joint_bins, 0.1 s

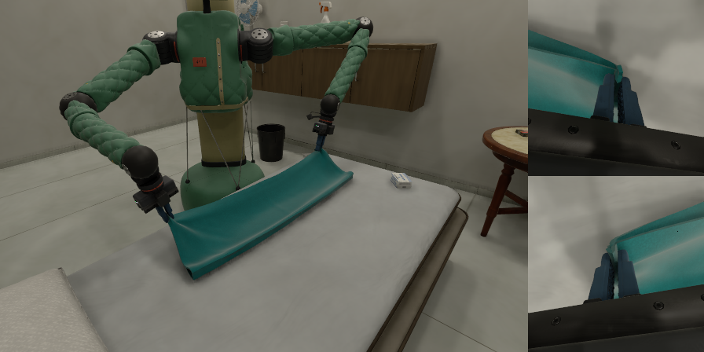R joints 69 25 -80 71 85 -87 2, 878 -72 115, -20 13 -97, -66 72 24, 7. L joints 55 106 -99 136 70 -41 74, 335 510 114, 12 -22 -97, -64 72 -24, 7. Torso joints 374. Camera 1639 200 614, -90 3 -44, 4 100 -2

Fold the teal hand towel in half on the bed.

126 130 128 130 127 130 128 13 127 127 125 129 120 129 135 11 128
